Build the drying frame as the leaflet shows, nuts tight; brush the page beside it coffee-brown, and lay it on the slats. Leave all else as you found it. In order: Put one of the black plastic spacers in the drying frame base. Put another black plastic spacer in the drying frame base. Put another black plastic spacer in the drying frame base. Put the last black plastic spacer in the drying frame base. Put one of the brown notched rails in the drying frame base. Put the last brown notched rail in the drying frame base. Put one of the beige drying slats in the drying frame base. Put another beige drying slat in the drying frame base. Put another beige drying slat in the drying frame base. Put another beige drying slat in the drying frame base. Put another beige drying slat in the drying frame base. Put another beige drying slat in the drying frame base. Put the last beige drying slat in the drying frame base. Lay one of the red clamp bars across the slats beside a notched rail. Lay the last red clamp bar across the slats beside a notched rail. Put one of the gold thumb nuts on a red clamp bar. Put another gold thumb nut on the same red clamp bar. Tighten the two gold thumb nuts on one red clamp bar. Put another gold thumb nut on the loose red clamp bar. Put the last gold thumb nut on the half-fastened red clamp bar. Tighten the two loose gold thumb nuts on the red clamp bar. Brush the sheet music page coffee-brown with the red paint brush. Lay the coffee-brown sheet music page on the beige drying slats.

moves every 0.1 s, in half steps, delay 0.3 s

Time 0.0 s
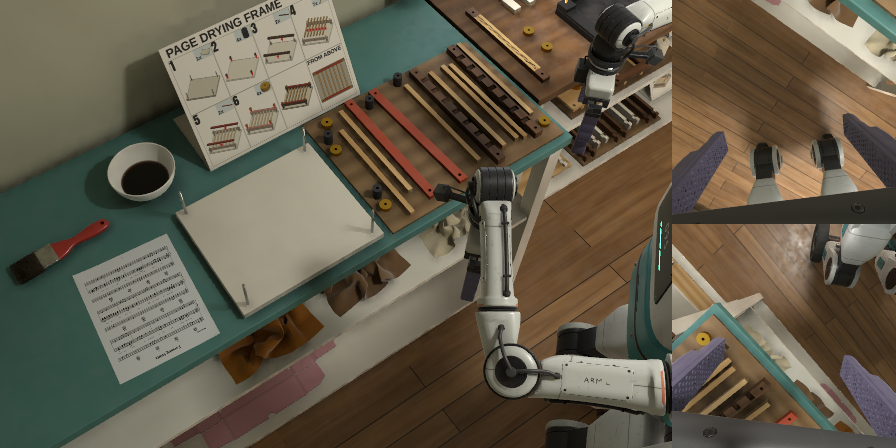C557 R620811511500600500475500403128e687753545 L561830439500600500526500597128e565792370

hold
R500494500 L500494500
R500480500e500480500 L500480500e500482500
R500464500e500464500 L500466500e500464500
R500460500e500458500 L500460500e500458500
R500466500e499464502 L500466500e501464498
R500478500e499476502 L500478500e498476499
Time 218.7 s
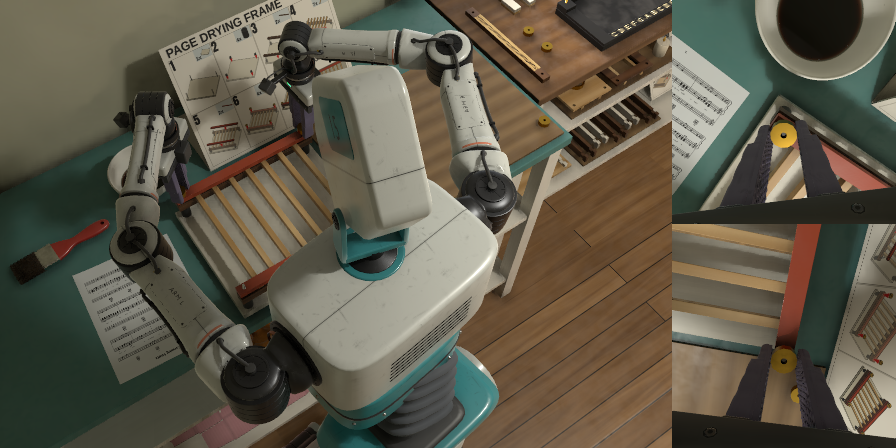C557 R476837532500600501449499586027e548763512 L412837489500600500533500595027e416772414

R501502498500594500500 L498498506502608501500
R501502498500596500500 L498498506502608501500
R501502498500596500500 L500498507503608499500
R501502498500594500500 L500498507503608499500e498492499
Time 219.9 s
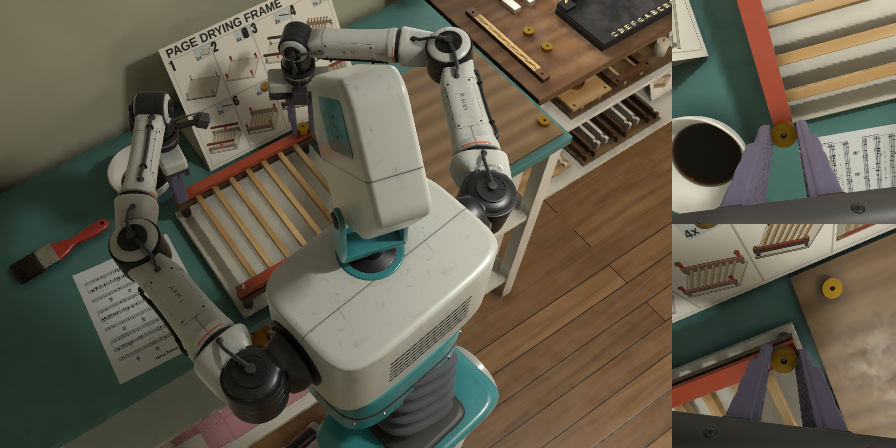C557 R476837532500600501600500497027e548760512 L411837489500600499537500407027e416771414

R501500498499594502500 L503498502501608498500
R501500498499596502500 L503498502503608499500
R501500498500596500500 L503498502501608498500
R501500498500594500500 L503498502500608500500e502496501
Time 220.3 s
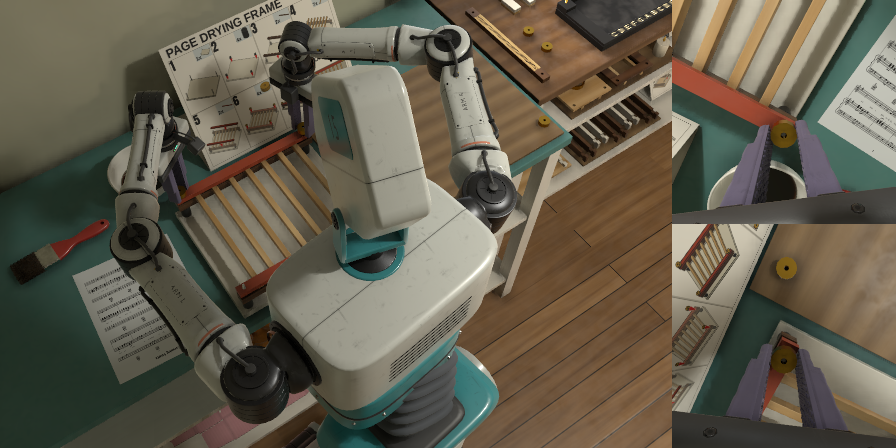C557 R476837532500600501574501433027e548759511 L411837489500600499458499409027e416771415

R501500498500574500514 L502498501500584500515
R501500498500536500511 L502498501500540500511
L502498501500510500500
R500500500
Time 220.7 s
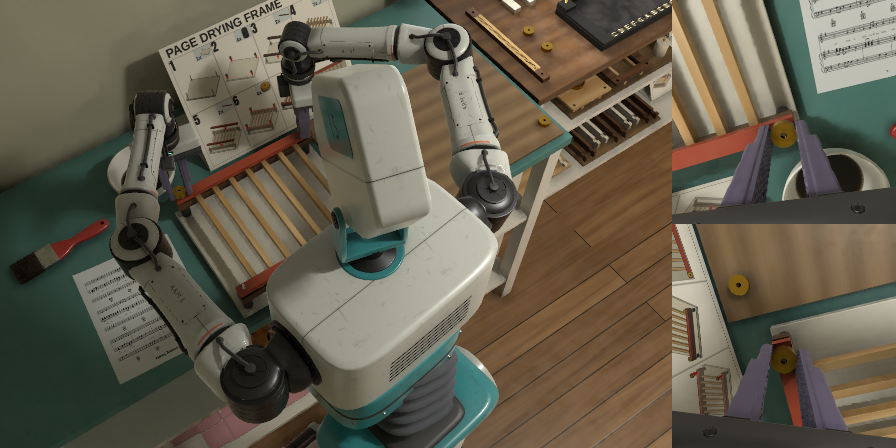C557 R476837532500600501513501401027e547758511 L411837490500600500406499466027e416771415

hold
L498500499
R499500502500476500500 L498500499500474500500
R500500500500432500500 L500500500500432500500
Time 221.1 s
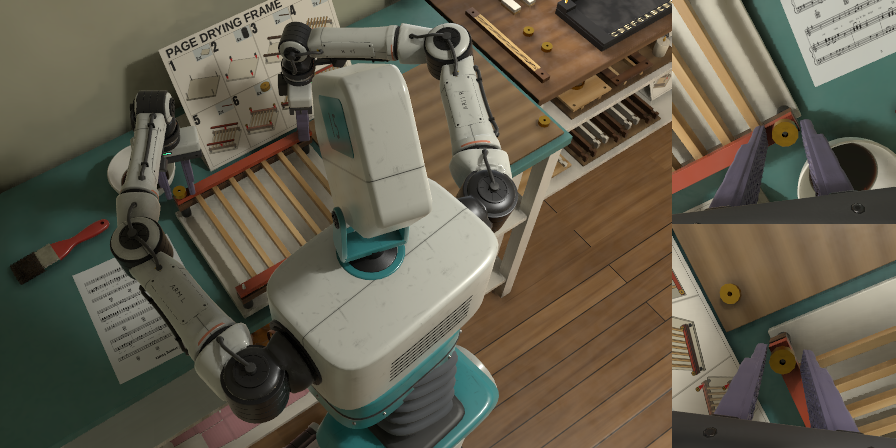C557 R476837532500600501504501400038e547758511 L412836490500600500403500475038e416771415

R500500500500400500500 L500500500500402500500e500498500
R500500500500392500500 L500500500500392500500
R500500500500390500500 L500500500500390500500
R500500500501390498500e500500500 L500502500500390500500
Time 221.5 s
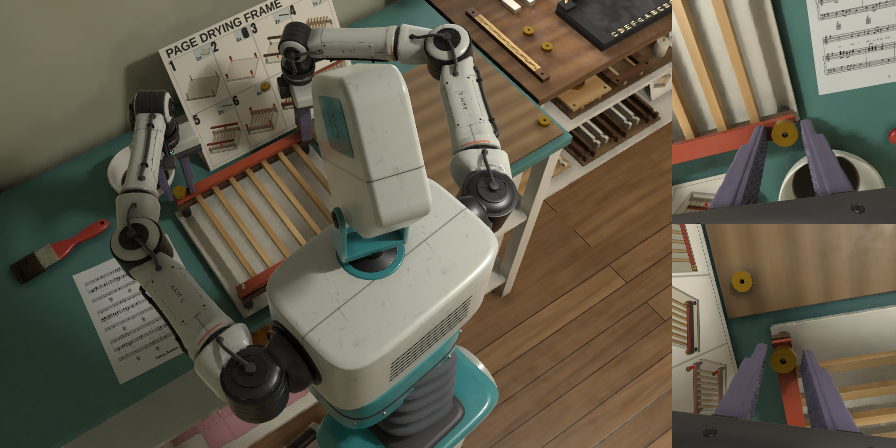C557 R476837532500600501537501407038e547758511 L412836490500600500417500445038e416771415

R500500500501390498500 L500500500500390500500
R498498499500390500500 L500500500500390500500e498494496
R500500500500390500500e502506501 L501500498500390500500
R500500500501390498500 L500498500500390500500
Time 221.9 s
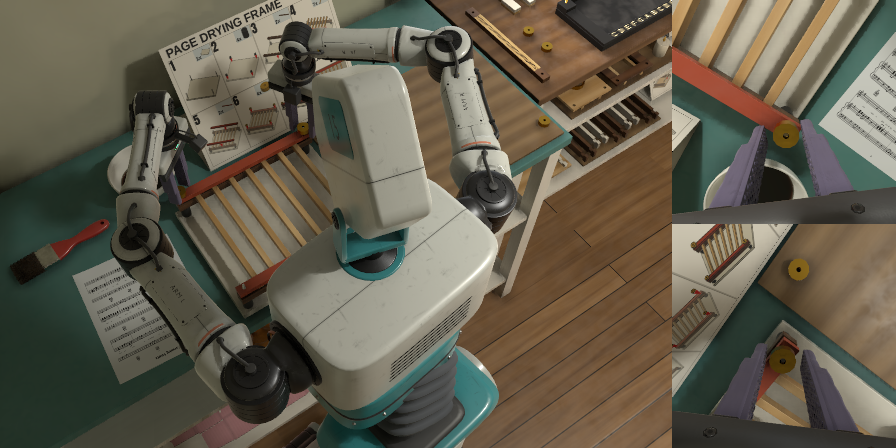C557 R476837532500600501593500464038e548760511 L412836490500600500484500401038e416771415

R500500500501392498500 L500500500500390500500
R500502500500392500500 L498502499500390500500
R500500500498390499500 L500500500500392500500
R500500500500390500500 L500500500500392500500
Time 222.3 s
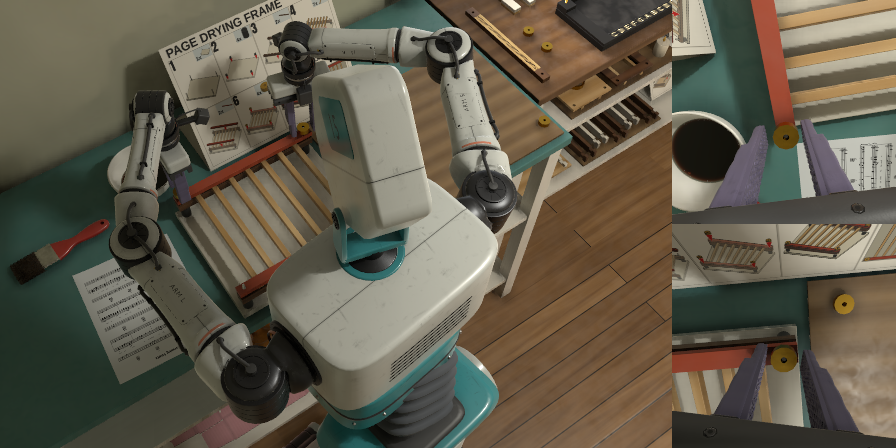C557 R476837532500600501590499544038e548761512 L412836490500600500562500421038e416770415

R500500500500390500500e500498500 L500500500500390500500
R500500500501390498500 L500500500500390500500
R497498501500390500500 L500500500500390500500e499496497
R500500500500390500500 L501500498500390500500
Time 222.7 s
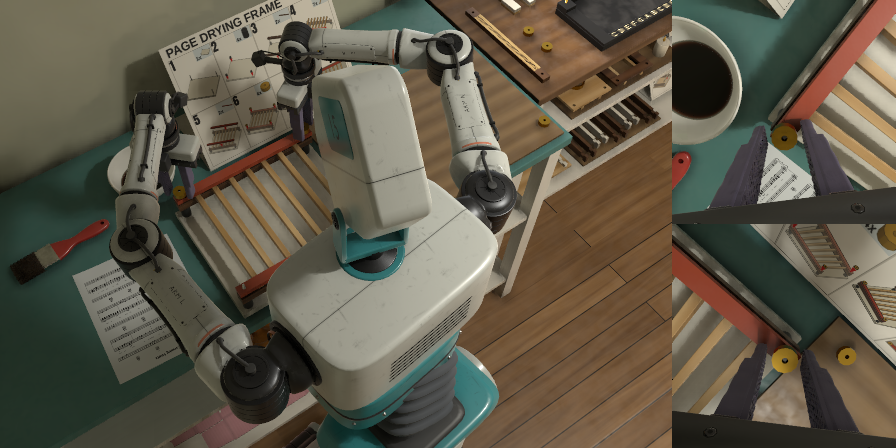C557 R476837532500600501528500596038e548762512 L411837490500600500600500492038e416771415

R502500501501392498500 L500498500500390500500
R500500500501392498500 L500500500501390498500
R500500500498390499500e497500501 L498502499501390498500
R500500500498390499500 L498500499500392500500
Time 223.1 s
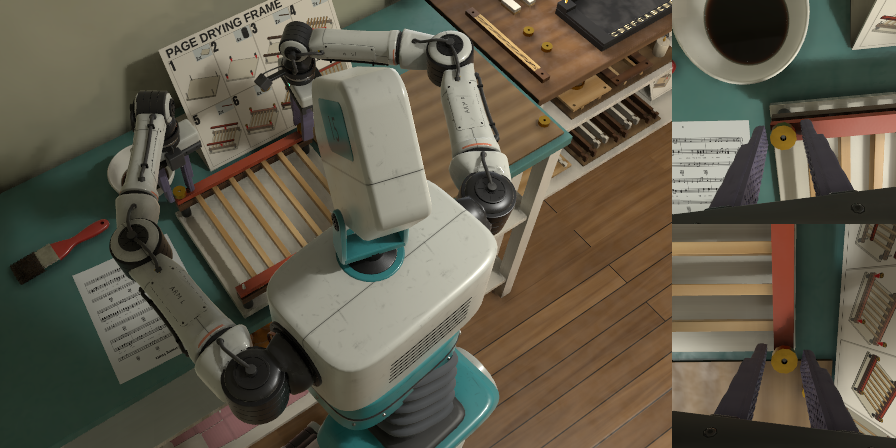C557 R476837532499600501449499586038e548763512 L412836490499600500573501568038e416771415

R500500500501390498500 L502500501500392500500
R500502500501390498500 L502502501500390500500
R500500500500390500500 L500500500500390500500e499500497
R500500500500390500500 L500500500500390500500
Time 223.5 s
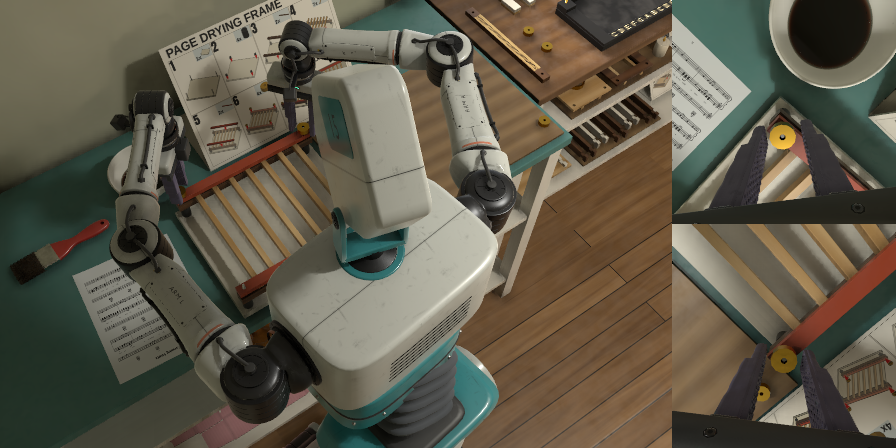C557 R476837532500600500402500521038e548763512 L411836490500600500500500600038e416772415

R500500500501392498500e498496499 L500498500500390500500
R500500500501392498500 L500500500500390500500e499500497
R500498500500414500500 L500500500502416501500
R500500500500458500500 L500500500502460501500
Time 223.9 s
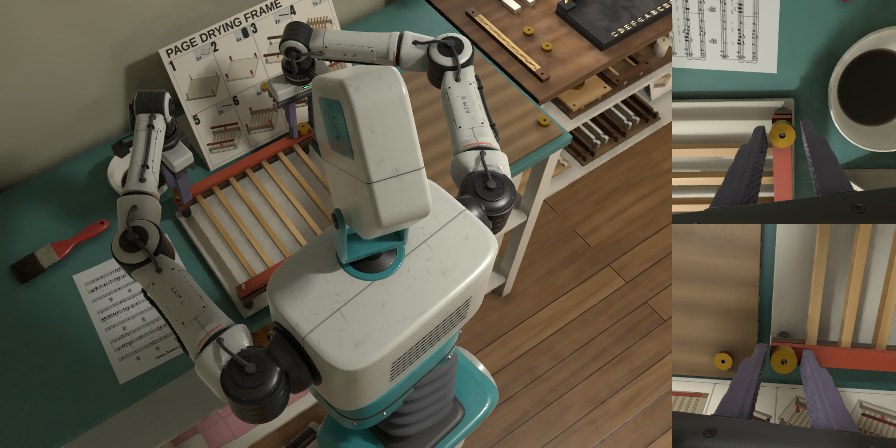C557 R476837532500600501419500442038e549765512 L412836490500600500426500568038e417773415

hold
hold
R500500500500500500477 L500500500500500500477
hold
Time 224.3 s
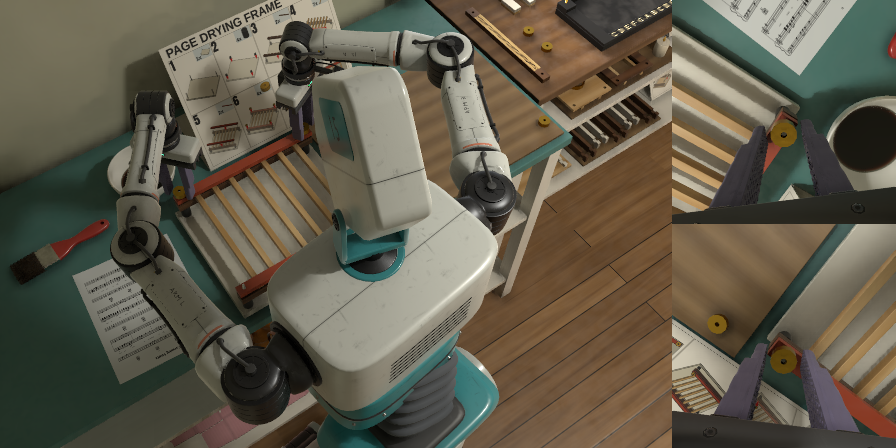C557 R476837532500600501456501410038e549764512 L412836490499600500403499525038e416773415

hold
hold
hold
hold
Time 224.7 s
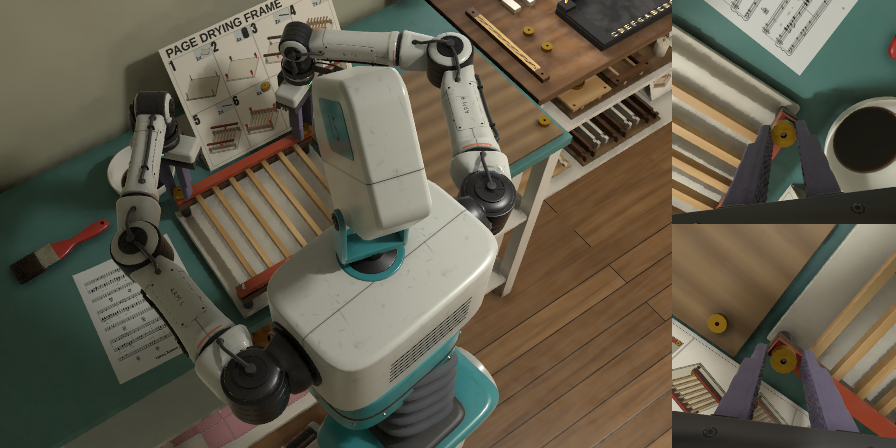C557 R476837532500600501456501410030e548764512 L412836490500600500403500525025e416773414

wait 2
R500500500500546500500 L500500500500546500500
R500500500500592500500 L500500500500592500500
R500500500499610502500 L499500502500610500500
R500500500499610502500 L499500502500610500500e500490500
R500500500499610502500 L499500502500610500500
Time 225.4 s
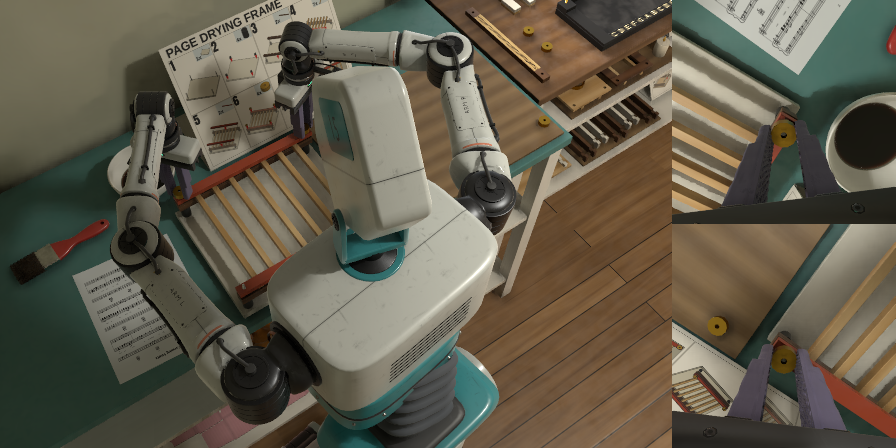C557 R476837532500600501444501417025e548764512 L412837490500600500407500538025e416773414

R500500500499610502500 L497500501500610500500
R500500500499610502500 L496500502500610500500
R501500498501610503500 L498500503500610500500
R501500498501610503500 L498500503499610502500
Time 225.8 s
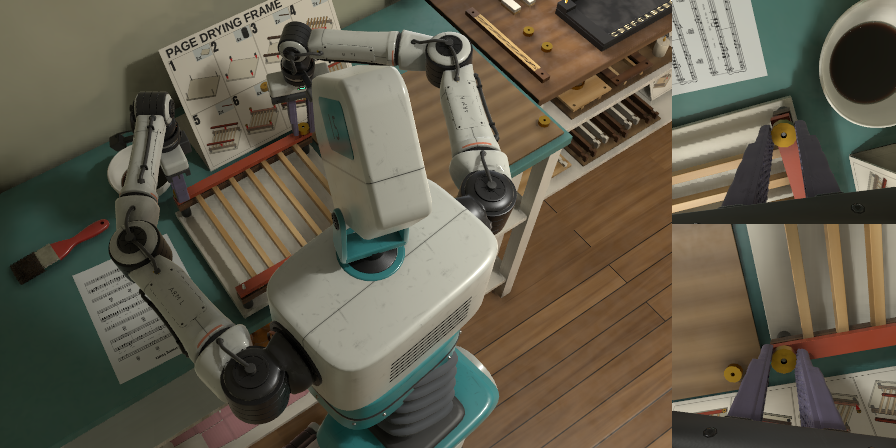C557 R476837532500600501401500485025e548763512 L412837489500600500465500594025e416772414

R501500498499610502500e503492499 L497500505501610503500e504492505
R501500498499610502500 L497500505502610501500
R501500498499608502500 L497500505502610501500
R501500498499608502500 L498498506502610501500
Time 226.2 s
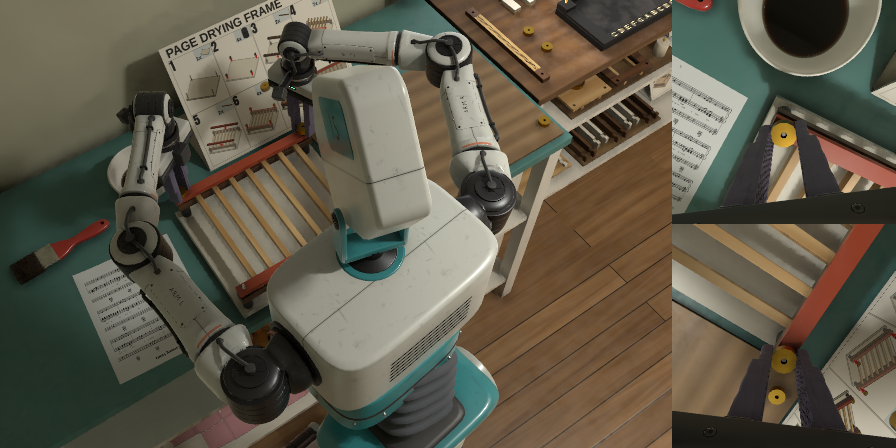C557 R476837532500600501422500562025e548763512 L412837489500600500545500589025e416773414

R501500498499610502500 L498498506502610501500
R501500498500610500500 L498498506503610499500e499492502
R501500498500610500500 L501498506503610499500
R501500498499610502500e503492499 L501498506501610498500
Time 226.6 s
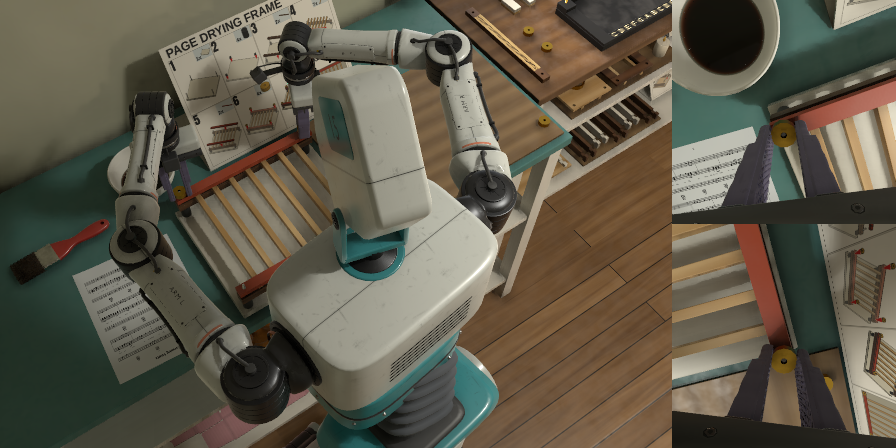C557 R476837532500600501492499600025e548762512 L412837489500600499596500527025e416772414

R501500498501610503500 L501498506501610498500
R501500498500610500500 L501498506501610498500
R501500498500610500500 L502498504501610498500
R501500498499610502500 L502498504501610498500e500494500
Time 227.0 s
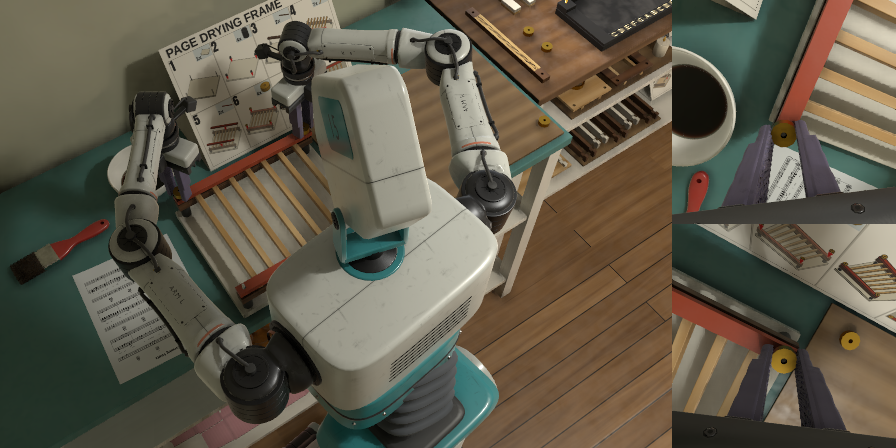C557 R476837532500600501568499573025e548762512 L411837489500600499585500448025e416771414

R501498498499608502500 L502498504501610498500
R501498498499608502500e498488499 L502498504501610498500
R501498498499610502500 L503498502501610498500
R501498498499610502500 L503498502501610498500
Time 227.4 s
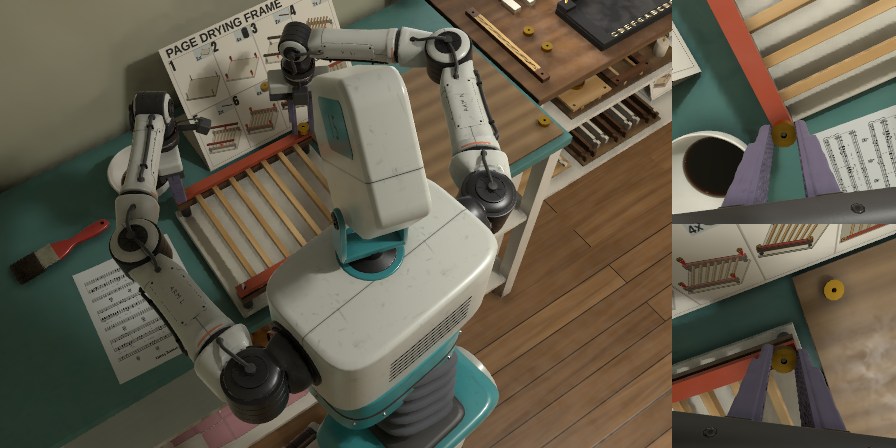C557 R476837532500600501600500499025e548761511 L411837489500600499519500402025e416771415

R501498498499610502500 L503498502500610500500e499494497
R501498498502610501500 L503498502500612500500
R501498498502602501515 L502498501500604500515
R501498498499564502513 L502498501500564500513
